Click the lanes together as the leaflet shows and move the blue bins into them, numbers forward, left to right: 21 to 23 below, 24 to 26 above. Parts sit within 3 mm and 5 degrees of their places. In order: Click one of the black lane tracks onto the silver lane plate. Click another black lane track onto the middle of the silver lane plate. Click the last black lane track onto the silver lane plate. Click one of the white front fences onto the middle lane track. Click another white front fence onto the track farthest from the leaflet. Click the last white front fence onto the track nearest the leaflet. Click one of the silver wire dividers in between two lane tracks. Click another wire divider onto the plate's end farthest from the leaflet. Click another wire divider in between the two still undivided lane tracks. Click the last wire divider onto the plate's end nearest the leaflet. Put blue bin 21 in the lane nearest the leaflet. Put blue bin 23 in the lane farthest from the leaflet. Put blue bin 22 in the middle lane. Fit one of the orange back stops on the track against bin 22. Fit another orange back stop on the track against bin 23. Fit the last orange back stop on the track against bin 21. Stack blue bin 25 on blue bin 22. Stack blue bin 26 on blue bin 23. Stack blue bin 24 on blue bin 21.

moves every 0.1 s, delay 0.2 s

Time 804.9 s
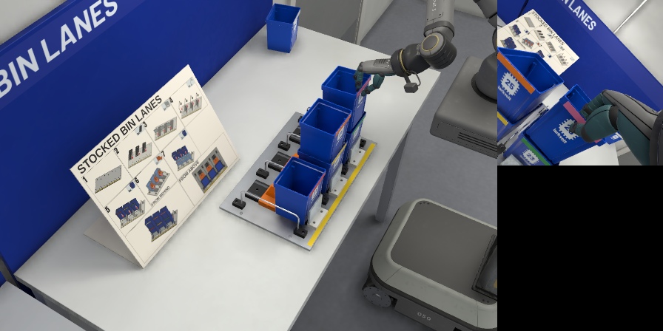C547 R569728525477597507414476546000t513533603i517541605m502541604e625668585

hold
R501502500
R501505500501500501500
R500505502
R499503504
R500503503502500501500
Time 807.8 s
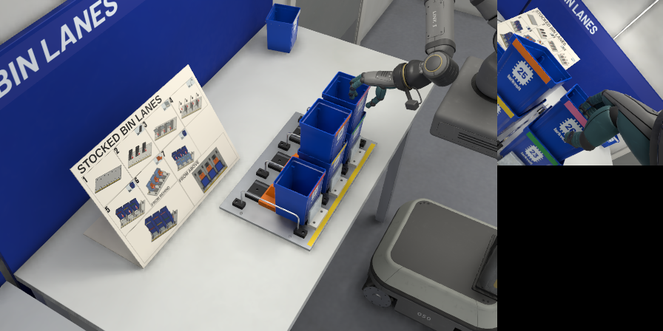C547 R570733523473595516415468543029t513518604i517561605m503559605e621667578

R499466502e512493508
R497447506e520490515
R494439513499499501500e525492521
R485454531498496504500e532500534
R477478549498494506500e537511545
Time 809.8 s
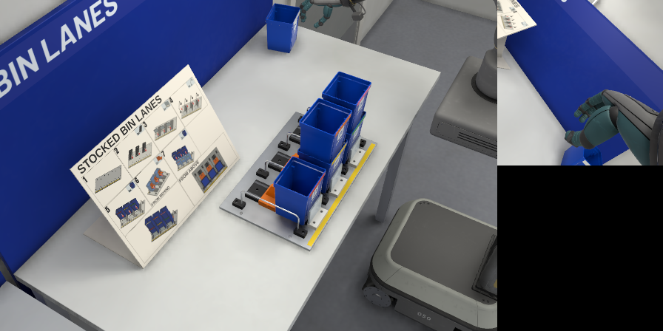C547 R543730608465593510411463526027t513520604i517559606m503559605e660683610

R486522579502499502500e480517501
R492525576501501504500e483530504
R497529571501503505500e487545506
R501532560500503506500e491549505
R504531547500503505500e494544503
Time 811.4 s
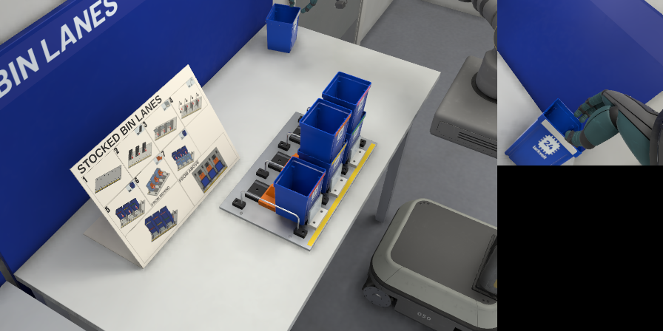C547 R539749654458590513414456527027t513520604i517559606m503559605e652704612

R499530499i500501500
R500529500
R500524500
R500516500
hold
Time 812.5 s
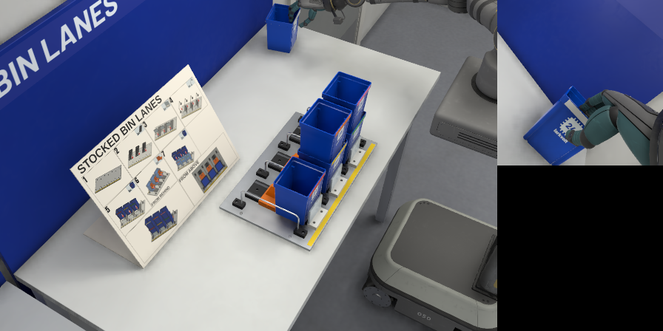C547 R538762654458590513414456527024t513521604i517558606m503558605e650712611

Rt500504500i500494500m500495500
Rt500503500i500494500m500495500
Rt500503500i500494500m500495500
Rt500504500i500493499m500495500
Rt500504500i500493499m500495500
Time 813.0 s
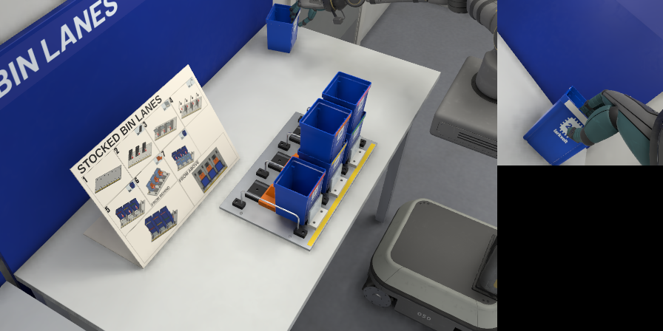C547 R538762654458590513414456527011t513526604i517549606m503551605e650712611

Rt500504500m500495500
Rt500504500m500495500
R500499500t500501500i500499500m500499500
R500493500t501511496i499492497m500497498
R500486500t502523489i499484492m501494495
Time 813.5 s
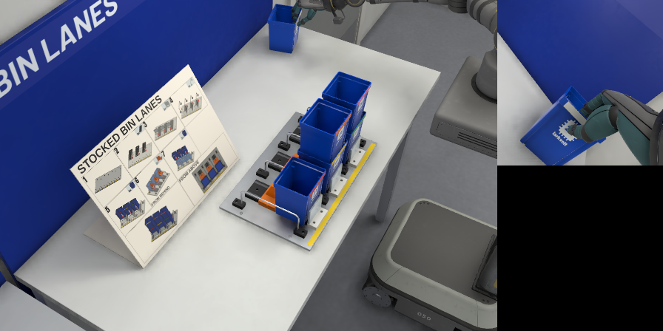C547 R538762654458590513414456527001t513530605i517543606m503544606e650712611

R500477500t504530484i498479488m501491494
R500472500t504528485i499481489
R500477500i499480489m500490495
hold
R500494500
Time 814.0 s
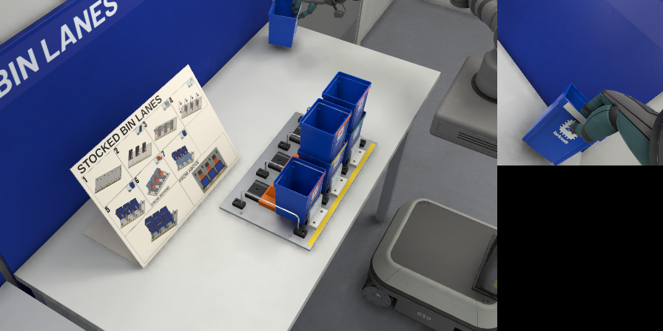C547 R538756654458590513414456527000t513533603i517542605m504543604e651708611

Ri498479489
hold
hold
R498486495e501489501
R494473487500501500500e500476500
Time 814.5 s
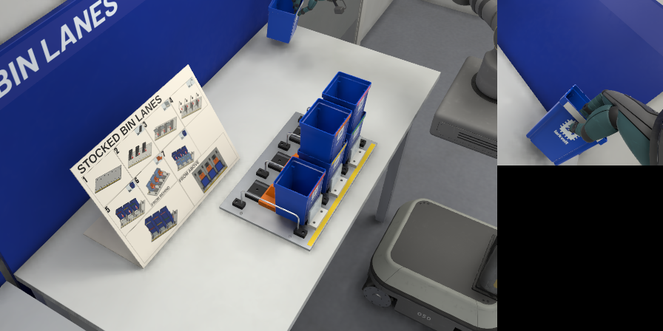C547 R538753654458590513414456527000t513533603i517542605m501542604e651706611

R488462473e496457497
R483459460e492450493
R480460450500502499500e491455491
R479461443e492469492
R479463440e492477492
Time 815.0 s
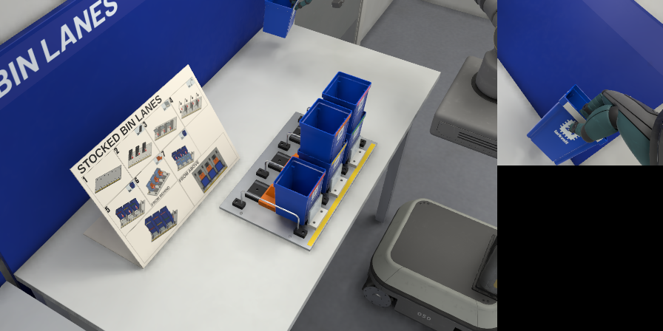C547 R534742645459590513414456527000t513533603i517542605m502542604e650696611

R479463438499502500500e489482492
R481464437499502500500e487483491
R482464436499502500500
R484465435500502500500
R485466434500502499500
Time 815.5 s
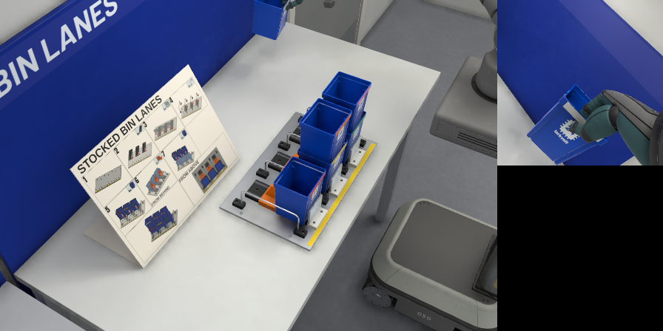C547 R526728621460591514415458530000t513533603i518542605m502542604e646685607

R488468434500502499500t503527486i498479488m503492496
R489469433500502499500e478483481
R491469433499502500500
R493470432499502500500
R495470432500502500500
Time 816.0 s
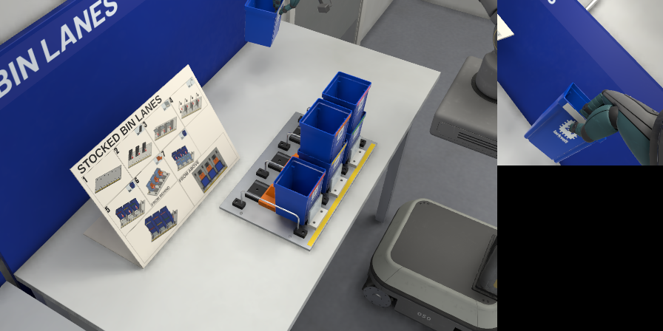C547 R520715595461591515415459533000t513533604i517541605m506543605e639677601

R496472431500502499500
R498473431500502499500e476486470
R500474430499502499500e476488468
R502475430e476489466
R504476429500502500500e477489463
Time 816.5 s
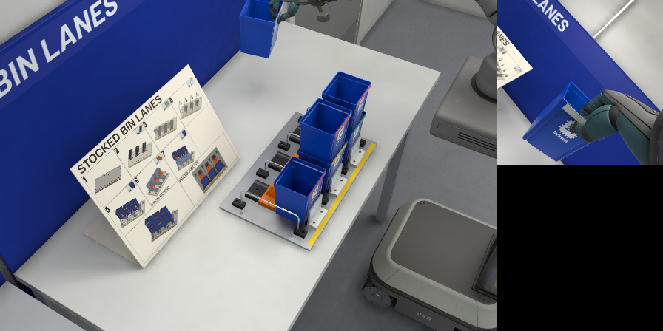C547 R518704567462591515416459535000t513533604i517541605m507543605e629671591

R505477429500502500500e478490460
R508478429500502499500e479492458
R510479430499502499500t505527485e481493456
R512480430499502499500e482495454
R514483430499502500500e484496452
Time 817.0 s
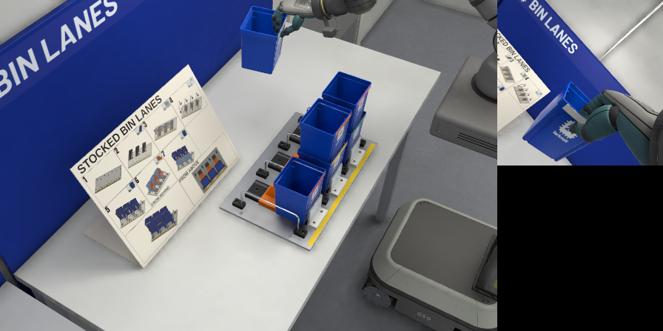C547 R519695539464592516416460538000t513533603i517541605m507543605e620667576

R515485429500502500500e486499449
R518489429500502500500e488502447
R520493429500502500500m497490494e490505445
R522500430500502500500e492507445
R524507432500502500500e494510445
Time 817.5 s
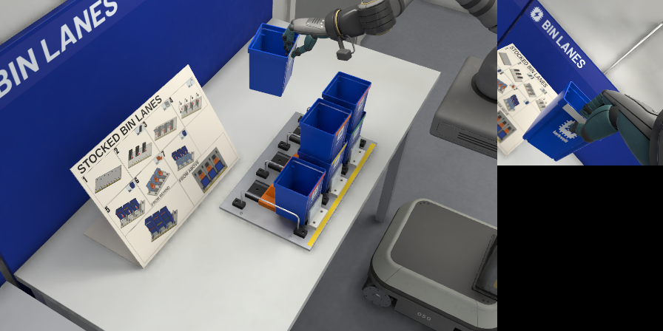C547 R524689510465592516417461541000t513533603i517541605m507543605e614665557

R525517435499502500500
R525527439499502500500
R523539447499502500500
R521549456t506527485
R516557467500501500500e494526476
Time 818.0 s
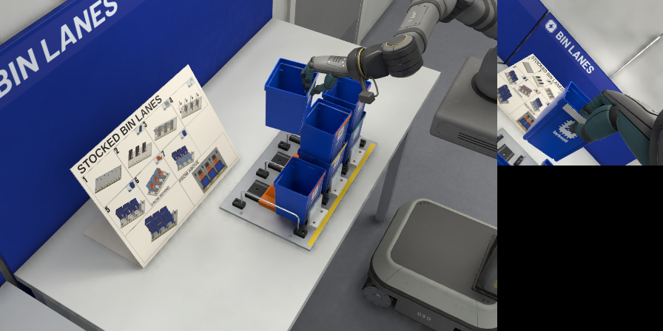C547 R533695483466593517418462544000t513533603i517541605m507543605e611670536

R512560478
R507557487m497489493
R504549493
R502532497
Rm499491494
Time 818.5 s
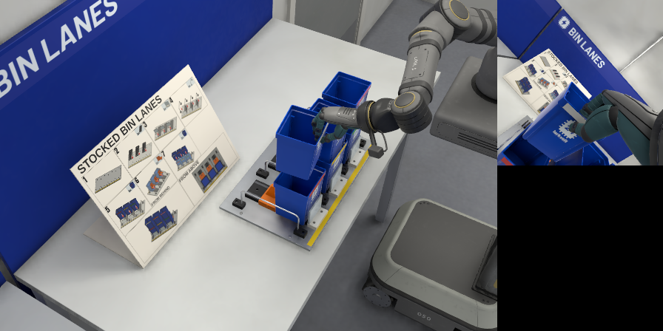C547 R539717472466592517419462545000t513533603i517541605m506543605e609679527

R501505501
hold
hold
Rt506527486m498489494
R500499502499501499500
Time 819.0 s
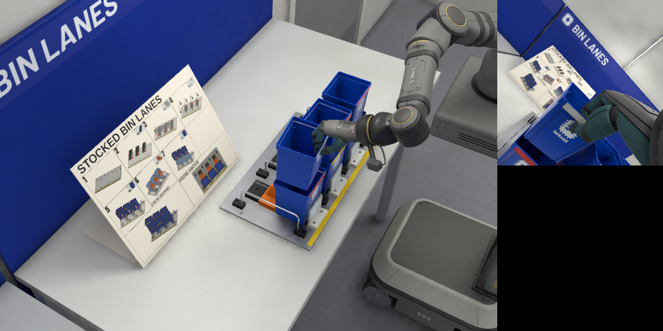C547 R539723471466593517419462545000t514533603i517541605m507543604e608682526

R499500504497503497500
R498501506495505496500m500493496
R498501507494506496500m501496497
R498501507493506496500
R498501507493506496500
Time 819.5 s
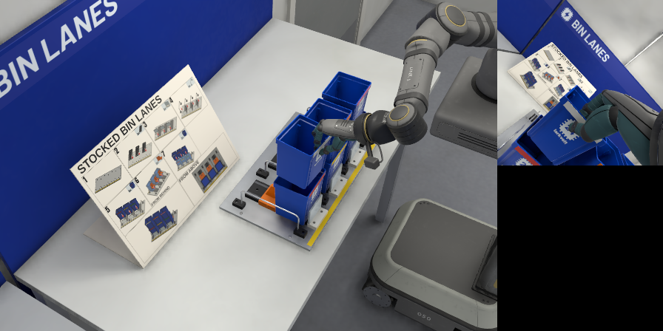C547 R539724472470594515419466548000t514533604i517541605m502541604e608682526

R498501506494504496500
R499501504m501493497
hold
R500500502500501500500
Rt504526486m500492496
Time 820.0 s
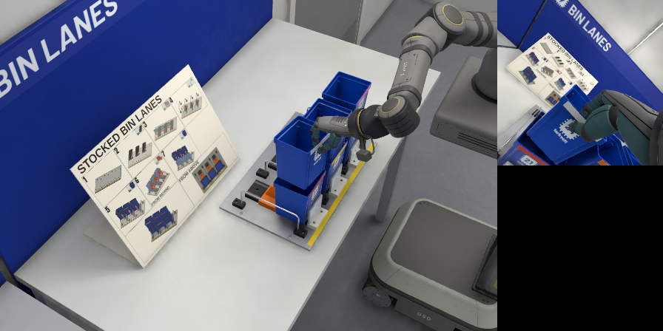C547 R538724473475596509421474556000t514533603i517542605m504543605e607683527

hold
hold
R500499501500496500500
R501498501500493499500
R500498502501490499500e496498514
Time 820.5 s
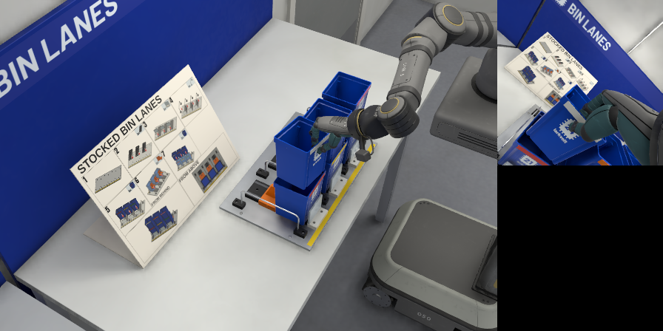C547 R538725474475596510421474556000t514533603i517542605m504542605e607683527

R500498502501490499500
hold
R500499501500496500500
hold
hold
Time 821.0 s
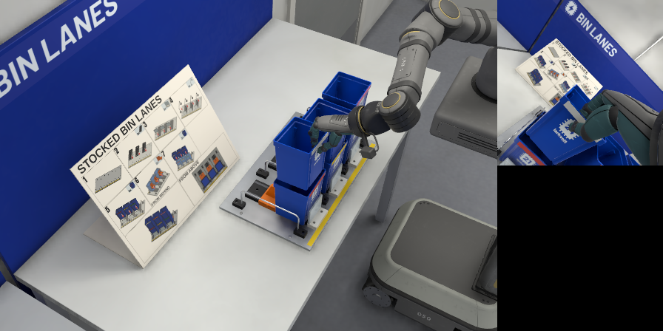C547 R538724474475597508415474547000t514533603i517542605m504542605e606682532

hold
R501502501500499500500
R501504501
R501507501
R500507501
R500507500t503526486i497478487m500493496
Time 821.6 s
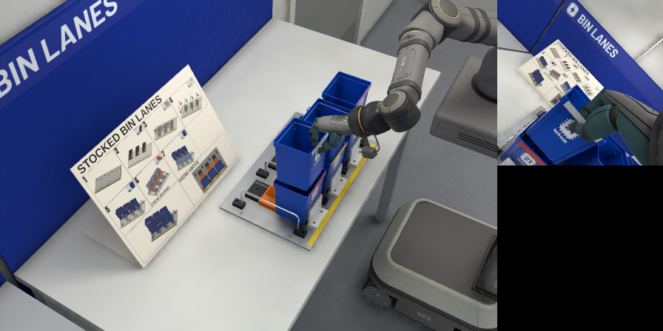C547 R538725474475597508415474545000t514533603i517542605m504542605e606682532

R501505500
R501504500
hold
hold
hold
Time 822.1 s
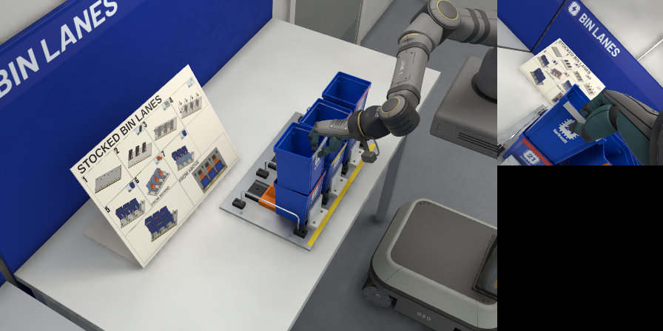C547 R538728473475597508415474545000t514533603i518542605m504542605e606683532

hold
R500496501
R500494501
R500491501
R500491501
R500491501
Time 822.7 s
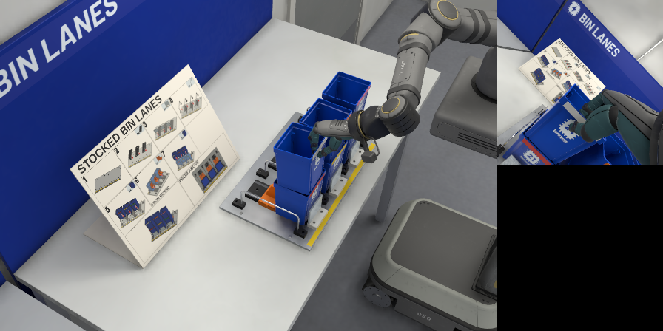C547 R538727473475597508415474545000t514533603i518542605m504542605e606683532

R501491501
R501493501
hold
hold
hold
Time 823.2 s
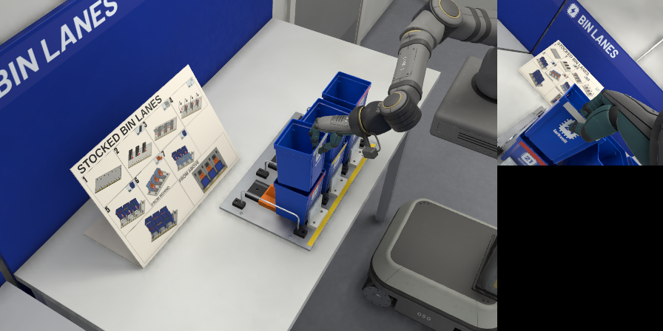C547 R538724473475597507415474545000t514533603i518542605m504542605e606681532

R500499502500503501500
R500499503500505501500
R500499503500505501500
R500500502
hold
Rt503526487
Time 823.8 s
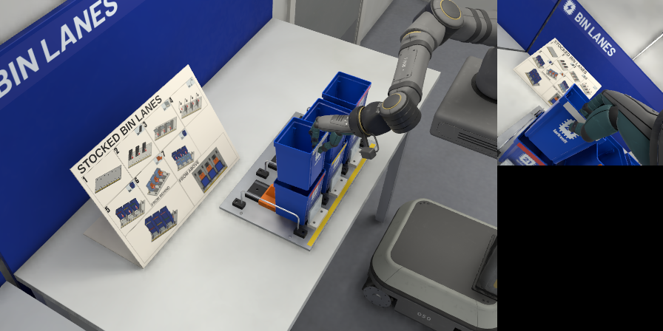C547 R538724474475596509417474549000t514533603i518542605m504542605e607681531

R500499501
hold
hold
R500501501500501499500
R500504501
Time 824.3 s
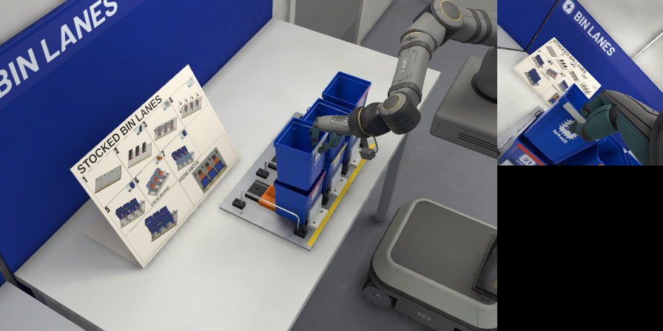C547 R538724474475596509417474549000t514533604i518541605m504542605e607682530

R500506501
R500507501
R500506500
R500505500
R500503500
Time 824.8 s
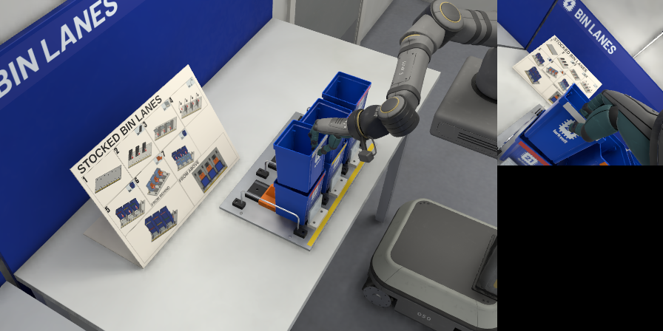C547 R538726474476597509417474550000t514533604i518541605m504542605e606683530

hold
hold
R500500501
hold
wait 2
R501502501500501500500
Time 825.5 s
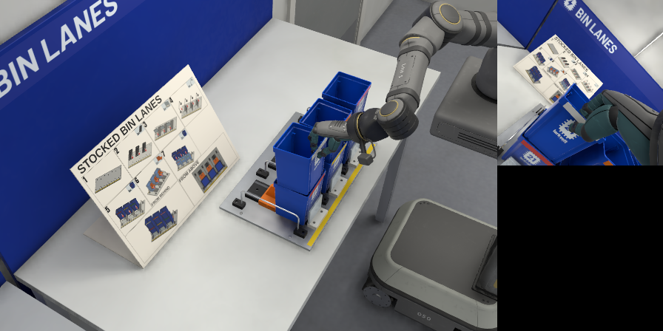C547 R538728473476597509417474550000t514533604i518541605m504542605e606683529

R502504502
R501504504
R500502505
R500502503502501501500
R501504499504501502500
R503507495506500502500
